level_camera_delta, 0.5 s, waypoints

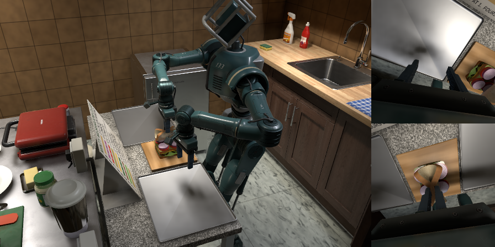R -86 775 1217, 0 100 0, -33 0 94, 11. L -3 779 991, 0 100 0, -52 0 86, 70. Base. Camera 915, 0 52 85, 100 0 0

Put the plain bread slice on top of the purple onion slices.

R501507499500500500499 L500500500 B500500500
